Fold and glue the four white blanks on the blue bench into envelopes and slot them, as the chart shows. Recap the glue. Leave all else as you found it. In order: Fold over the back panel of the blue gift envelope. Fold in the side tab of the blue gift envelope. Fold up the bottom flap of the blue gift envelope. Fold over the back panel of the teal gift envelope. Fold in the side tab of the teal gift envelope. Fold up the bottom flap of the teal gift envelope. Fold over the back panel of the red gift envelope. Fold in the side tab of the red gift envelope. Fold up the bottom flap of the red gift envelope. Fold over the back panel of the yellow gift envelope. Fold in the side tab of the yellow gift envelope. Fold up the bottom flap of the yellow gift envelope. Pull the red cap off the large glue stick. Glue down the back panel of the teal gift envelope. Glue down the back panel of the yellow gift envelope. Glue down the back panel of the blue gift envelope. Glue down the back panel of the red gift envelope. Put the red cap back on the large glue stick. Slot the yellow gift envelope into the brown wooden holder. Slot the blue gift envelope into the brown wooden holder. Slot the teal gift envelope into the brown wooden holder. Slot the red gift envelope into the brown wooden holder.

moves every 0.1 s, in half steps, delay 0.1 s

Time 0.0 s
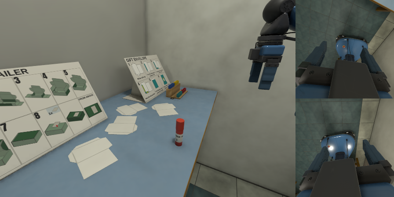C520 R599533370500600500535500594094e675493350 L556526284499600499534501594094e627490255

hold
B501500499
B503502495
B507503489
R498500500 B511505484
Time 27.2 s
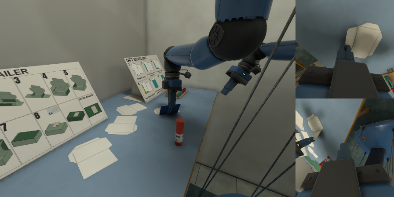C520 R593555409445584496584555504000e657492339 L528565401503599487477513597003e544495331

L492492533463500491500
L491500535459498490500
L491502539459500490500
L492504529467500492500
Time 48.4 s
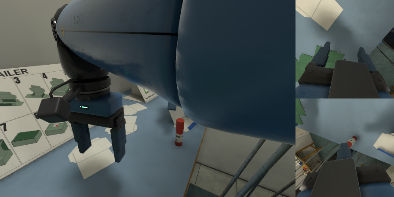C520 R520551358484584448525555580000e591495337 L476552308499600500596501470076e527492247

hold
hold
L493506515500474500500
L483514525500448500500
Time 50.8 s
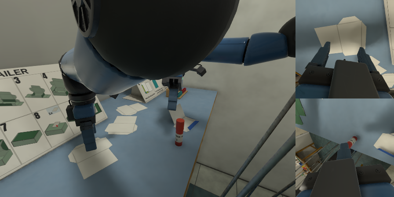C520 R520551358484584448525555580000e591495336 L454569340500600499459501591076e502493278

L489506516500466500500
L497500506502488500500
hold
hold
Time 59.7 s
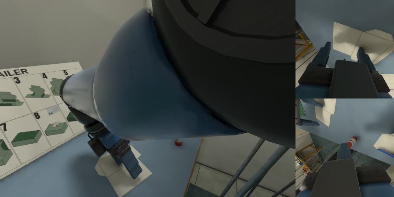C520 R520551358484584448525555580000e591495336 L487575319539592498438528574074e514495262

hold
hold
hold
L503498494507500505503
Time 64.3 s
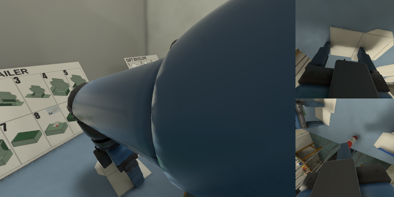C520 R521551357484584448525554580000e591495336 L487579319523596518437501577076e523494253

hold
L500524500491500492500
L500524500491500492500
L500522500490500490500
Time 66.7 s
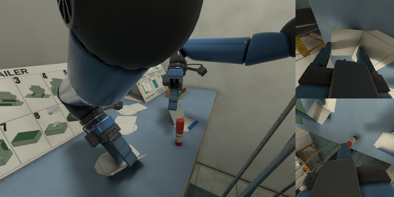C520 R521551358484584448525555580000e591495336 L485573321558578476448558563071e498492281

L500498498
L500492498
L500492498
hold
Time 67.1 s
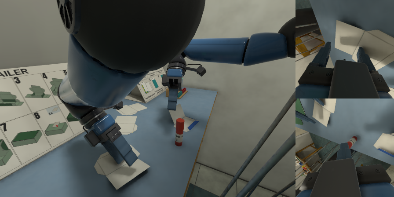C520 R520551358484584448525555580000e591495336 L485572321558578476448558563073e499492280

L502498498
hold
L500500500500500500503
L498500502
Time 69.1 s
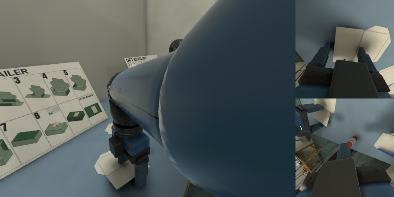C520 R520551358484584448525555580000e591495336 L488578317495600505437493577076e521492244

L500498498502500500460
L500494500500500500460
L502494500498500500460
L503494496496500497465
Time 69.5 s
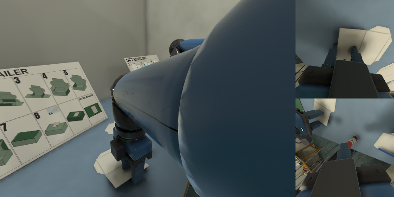C520 R520551358484584448525555580000e591494336 L489577317493599507437490577031e521492243

L503496496495500495500
L500488498488500490500
L497478504483500484500
L495476507483500484500
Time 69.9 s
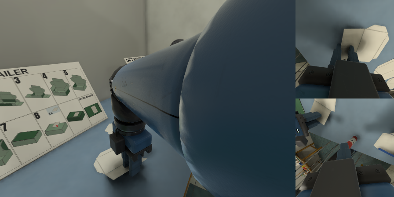C520 R520551358484584448525555580000e591495336 L488573318497600504436495577017e521493246

L492480511484500487500
L490486512481502484500
L485488515475502479500
L482492519470500476500
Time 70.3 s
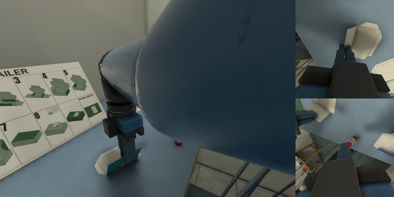C520 R520551358484584448525555580000e591495336 L485567322506600493437509577005e516495257

L480496521468500474500
L474496528468500474500
L474500528468500474500
L479504525470500476500
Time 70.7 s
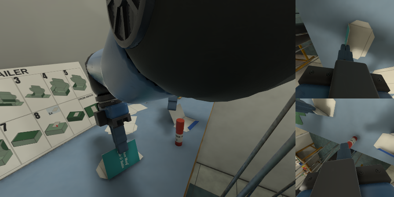C520 R520551358484584448525555580000e591495336 L481567327524592470442539571000e504493279

L484508519474500479500
L486508518477500481500
L494502509491500494500
L503496496512500510500
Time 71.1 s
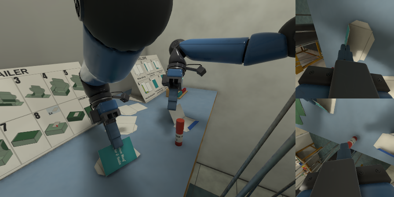C520 R520551358484584448525555580000e591495336 L477568331538580454449559562000e493487296

L510494488525500519500
L516488483532500526500
L518486481537500531500
L518486481540500534500
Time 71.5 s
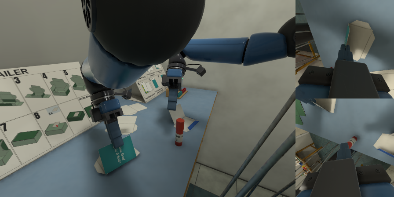C520 R520551358484584448525555580000e591495336 L479566329523593471441537572000e506494275

L516488481540500534500
L514490482537500529500
L508492489523500519500
hold
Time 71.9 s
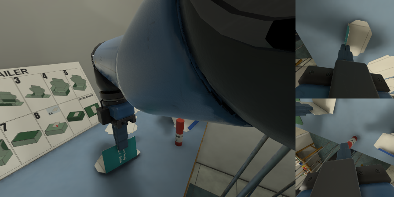C520 R520551358484584448525555580000e591495336 L482563325501600498437503577000e518494254

L500500500
hold
hold
hold
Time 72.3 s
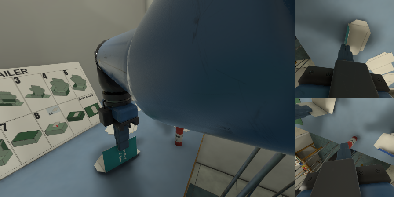C520 R520551358484584448525555580000e591495336 L482563325500600499437500577000e518494254

L502500498500500500540
L503500496500500500540
L505500493500500500540
L508506491500500500540
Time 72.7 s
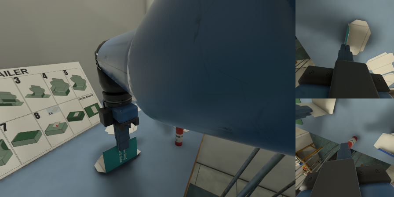C520 R520551358484584448525555580000e591495336 L483563324500600499437501577007e518494253

L510512490500500500540
L506522491500500500540
L503528496500500500533
L500518500
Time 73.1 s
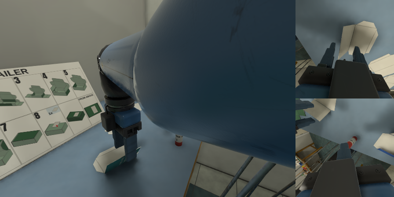C520 R520551358484584448525555580000e591495336 L484567322500600499437501577064e519494252

L500506500
hold
hold
L494512509
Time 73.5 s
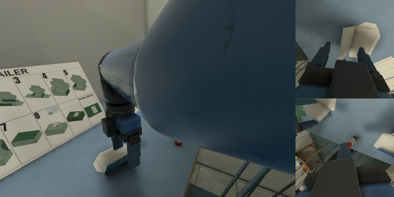C520 R520551358484584448525555580000e591495336 L484569322500600499437501577076e519494252

L490528519500502500500
L493536517
L497538507
L499524504
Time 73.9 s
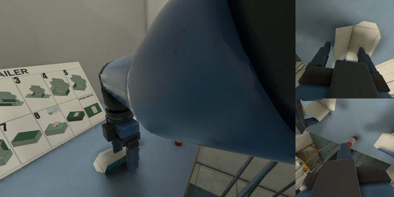C520 R520551358484584448525555580000e591495336 L483576325500600499437501578076e516494257

hold
hold
hold
L500512498500500498460
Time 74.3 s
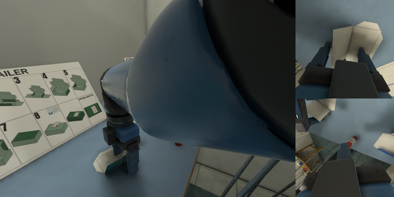C520 R520551358484584448525555580000e591495336 L483577326500600499437501578076e516494257

L500524500498500498460
L500516500498500500460
hold
hold
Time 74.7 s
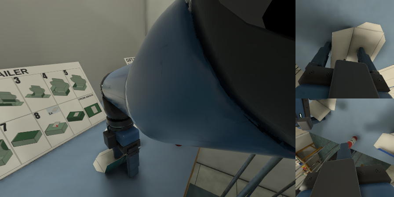C520 R520551358484584448525555580000e591494336 L483580326500600499437500578064e516495258

L502504498498500498460
L502504498498500498460
L503504496498500500464
hold
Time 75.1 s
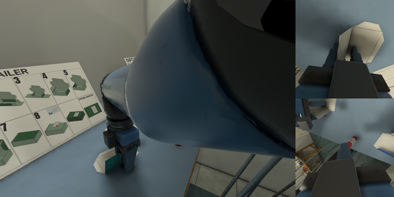C520 R520551358484584448525555580000e591495336 L483580326500600499437501578034e516495258

hold
hold
hold
L500506498
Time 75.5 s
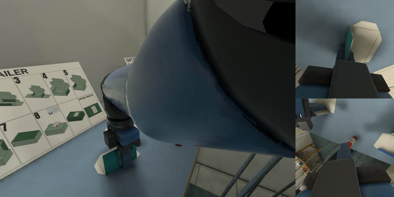C520 R520551358484584448525555580000e591495336 L483580326500600499437501578005e516495258

hold
hold
L501504496
hold
hold
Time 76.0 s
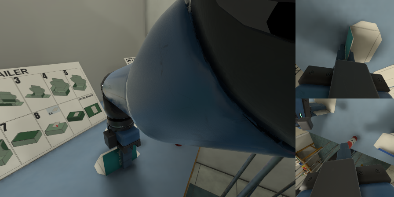C520 R520551358484584448525555580000e591495336 L483580326500600499437501578005e516495258

L500462498
L501424496500506500500
L496426499502520500500
L490452500504534501500
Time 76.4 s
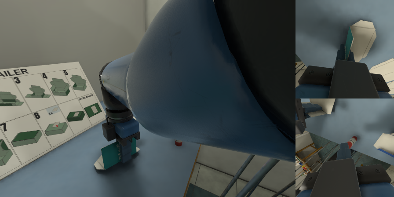C520 R520551358484584448525555580000e591495336 L483570325500600499440501580005e517494255

L483476503507546503500
L479492504509554504500
L479498502509558504500
L479500502510558502500
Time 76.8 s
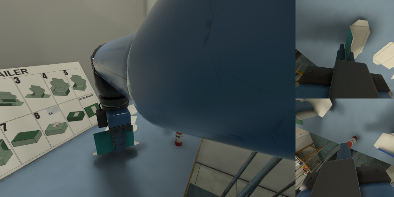C520 R520551358484584448525555580000e591495336 L480565326499600504468496595005e518494254

L479500502512558502500
L481498503512558500500
L484498501511560498500
R496502497500504500500 L484498501509560498500
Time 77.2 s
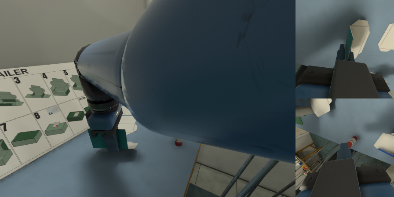C520 R520551358484584448525555580000e591495336 L475565326502599513511487599005e520494254

R480514478500524500500 L484500501509558498500
R463528460500546500500 L484500501509558496500
R456532453500554500500 L484498499509560496500
R454530453500556502500 L484496497507560493500
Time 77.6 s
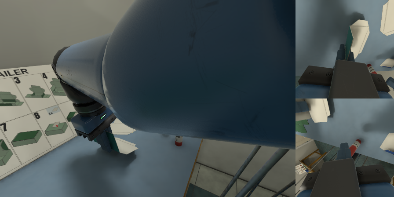C520 R515555352473584453543554572000e596495332 L471565327513598517557479579005e517495259

R454530453500558502500 L484496497507558493500
R454532455500558502500 L484498497505558493500
R454534455500558502500 L484498497504560491500
R455534457500558500500 L484498497504560491500
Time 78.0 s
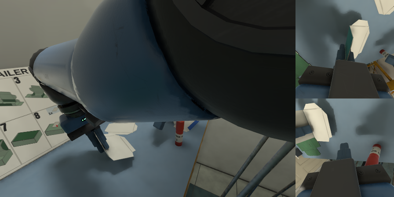C520 R505563342456584469569554548000e603495329 L468565326525596513584471545005e510495266

R457532459500556500500 L485498495504558491500
R459530460500554502500 L485498493504554491500
R464534463500548502500 L491498496501534494500
R469538468500540502500
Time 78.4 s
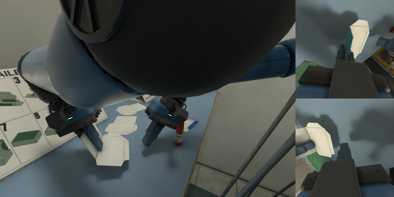C520 R496570333447584489583554516000e601495332 L465564325536593503593464507005e503494272

R483524481500522502500 L500500500500502500500
R495506493500508502500
hold
hold
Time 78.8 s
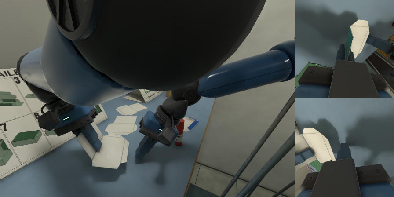C520 R493574330445584497584555504000e599495332 L465564325537593502593463505005e502494273

R500500500
hold
R488504498 L500502500
R464514495 L500504498
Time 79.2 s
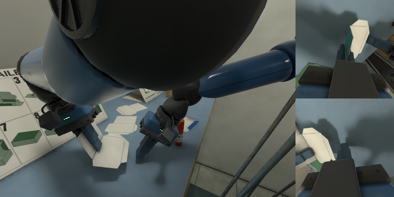C520 R493575330445584497584555504000e599495332 L465564325536593502593464505005e502494273

R454520495500498500500 L500512500501500504500
R468514496 L498524500501500506500
R486506497 L500530500500500512500
L500530500498500522500
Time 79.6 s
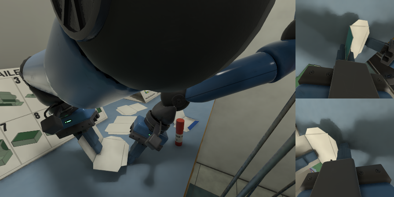C520 R485578329445584497584555505000e589494332 L464568325533594503594467505005e504494272

R500498500 L502528498496500530500
L502524498498500532500
L502524500498500530500
L502524500499502524500
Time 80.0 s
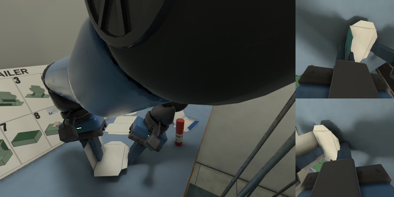C520 R486578329446584497584554505000e589494332 L464574325511599501599489506005e510495267

L500526500501502518500
L500526500500500510500
R494498501 L500520500
R486496499
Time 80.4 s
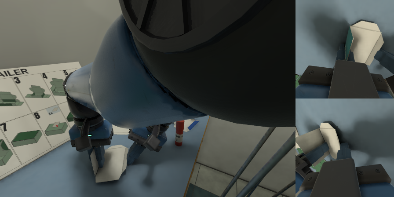C520 R485578329446584496584555505000e589494332 L464580325500600501600500506005e511495266

R478494500
R472492499 L502504498
R474494499
R486500499
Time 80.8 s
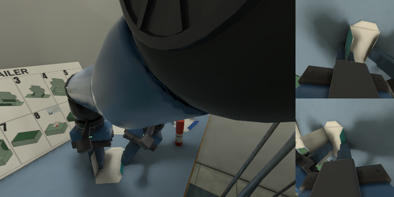C520 R481577329445584497583555505000e585494332 L464580325499600501600501506005e511495266

R494510499
R500530500
R502536500
R504532501
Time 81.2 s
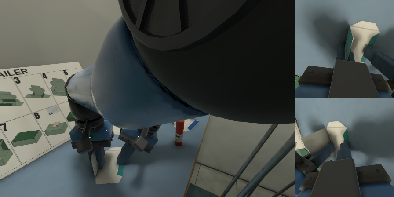C520 R479579329444583497583556505000e582493332 L464580325499600501600501506005e511495266

hold
hold
hold
hold
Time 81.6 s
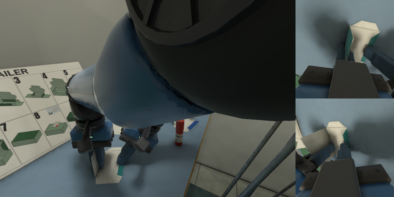C520 R479579329443582496582557505000e582494332 L464580325499600501600501506005e511495266

hold
hold
R506518501
R506488503
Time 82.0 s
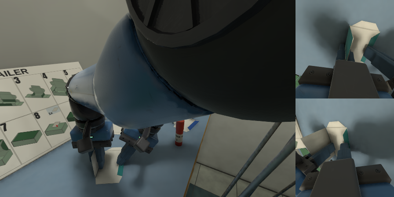C520 R479579329443582496582557505000e582494332 L464580325499600501600501506005e511495266

R507470503
R504474501
hold
R500498500
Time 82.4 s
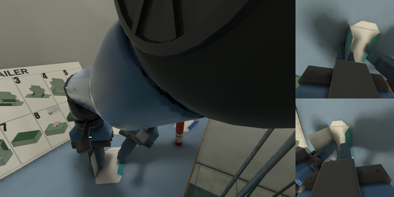C520 R480575329445584496583555505000e585494332 L464580325500600501600500506005e511495266

hold
hold
hold
hold
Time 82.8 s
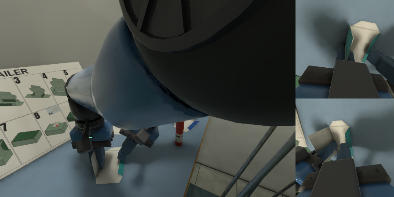C520 R480575329445584497583555505000e585494332 L464580325500600501600500506005e511495266

hold
hold
hold
R536496503500498500500
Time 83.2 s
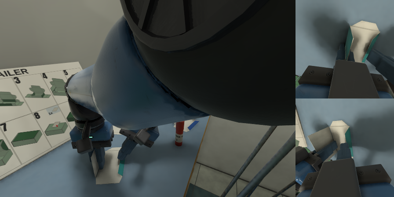C520 R480574329445584497583555505000e585494332 L464580325500600501600500506005e511495266

R570494507500492500500 L500498500500502502500
R563498514500480500500 L500472502500506502500
R533498519500466500500 L500446502500514500500
R515500519500458500500 L500452500500528500500
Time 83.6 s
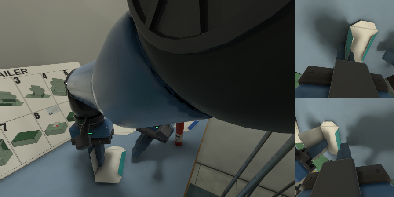C520 R491574331446584491582555514000e596495332 L464575325499600501600501502005e512495265

R504500519500454500500 L500472500500542500500
R495500517500452500500 L498480502498548500500
R489500514500452500500 L498480502498548500500
R482500511500454500500 L500482502500546500500
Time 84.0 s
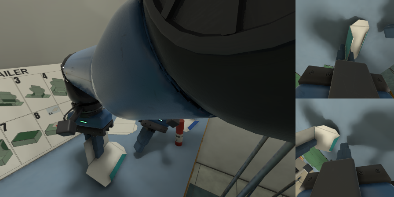C520 R491574335454583470571555544000e590495334 L464568325499600500594501467005e513495264

R478502508500458500500 L502482500500546500500
R477508502502466498500 L500482498500546500500
R479514494502476498500 L500488498500544500500
R479520484500488500500 L500514498500528500500
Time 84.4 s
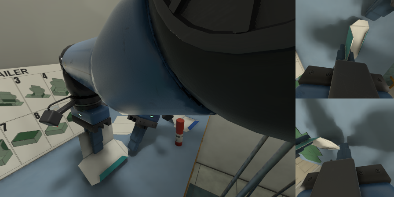C520 R485575336463584460557555561000e577492338 L464565325499600501577501436005e514495263

R481522480 L502540498
R490514488 L502552500
L504554501
R492496500 L509550498
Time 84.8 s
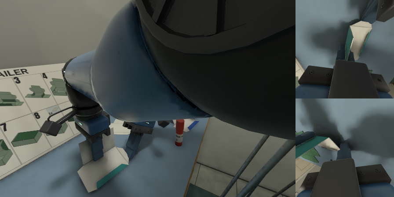C520 R483578333464584459556555562000e573491338 L464575325499600500574501433005e512495265

R496498499 L502538500
R491498492500500500500 L500522500
R487494485
R485494481
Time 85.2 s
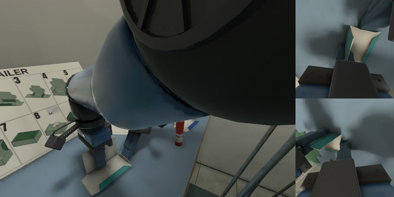C520 R481578332464584459556555562000e571491338 L465580325500600501574501433005e511495266

R485496481
R488498488
R491502492 L500504500
R496522497
